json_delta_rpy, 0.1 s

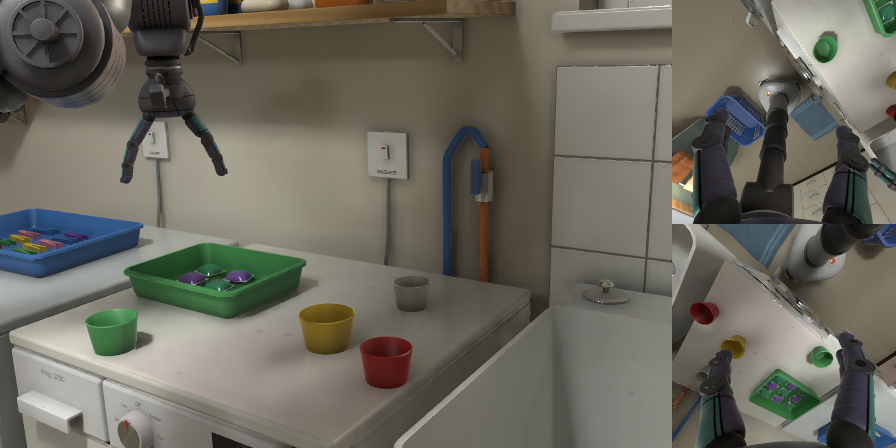R 212 -247 274, 0 0 -100, 0 100 0, 83, tips 0 -50 96, 8 49 97, -8 49 97. L 325 -19 345, 0 0 -100, 0 -100 0, 83, tips 0 50 96, 8 -49 97, -8 -49 97. Camera -573 -296 400, 96 -15 -24, -16 -99 -4

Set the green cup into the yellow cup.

{"right": {"position": {"x": 0.2, "y": -0.1, "z": -0.3}}, "left": {"position": {"x": 0.2, "y": 0.0, "z": -0.4}}}
